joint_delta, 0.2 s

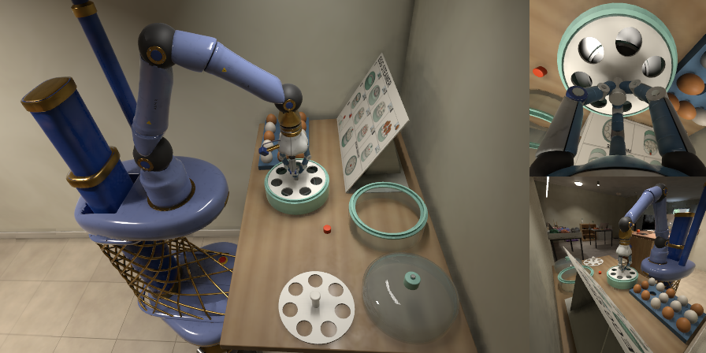R joints 3 18 12 112 -5 50 -79, 468 55 95, 0 0 -100, -1 100 0, 7, tips 0 -12 146, 10 6 145, -11 6 146. Torso joints 455. Base. Camera 582 -702 780, -20 71 -67, 98 15 -13

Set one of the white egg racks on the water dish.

R500500500500500500500504t500498500i503501499m498501500
